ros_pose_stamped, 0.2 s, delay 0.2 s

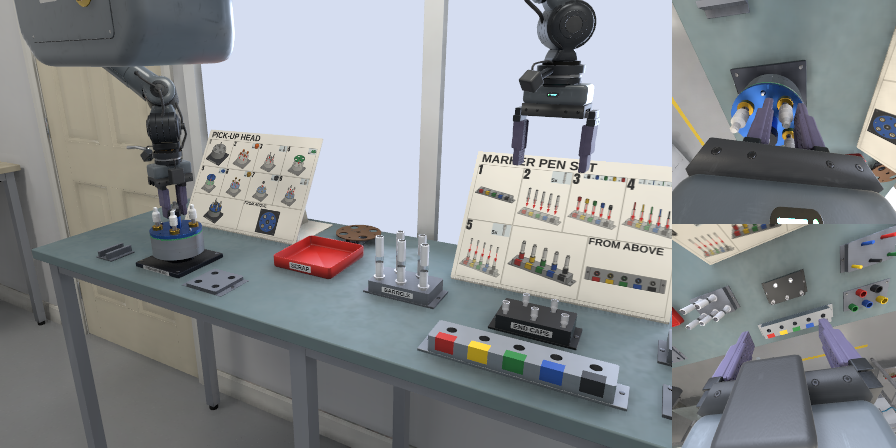R 434 -484 315, 0 0 -100, 0 -100 0, 94. L 273 357 121, 0 0 -100, 98 -18 0, 32. Base. Camera -445 -729 496, 74 59 -32, 62 -79 -2
right_pose: {position: {x: 0.4341, y: -0.4835, z: 0.3151}, orientation: {x: 1.000, y: 0.000, z: 0.000, w: 0.000}}
right_gripper: {position: 0.0940}
left_pose: {position: {x: 0.2726, y: 0.3568, z: 0.1215}, orientation: {x: 0.768, y: 0.640, z: 0.000, w: 0.001}}
left_gripper: {position: 0.0316}
base: {forward: 0.0000, left: 0.0000, turn_left: 0.000}

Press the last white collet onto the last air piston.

right_pose: {position: {x: 0.4342, y: -0.4834, z: 0.3157}, orientation: {x: 1.000, y: 0.000, z: 0.000, w: 0.000}}
left_pose: {position: {x: 0.2736, y: 0.3572, z: 0.1324}, orientation: {x: 0.768, y: 0.641, z: 0.000, w: 0.000}}
left_gripper: {position: 0.0296}
base: {forward: 0.0001, left: 0.0000, turn_left: 0.000}
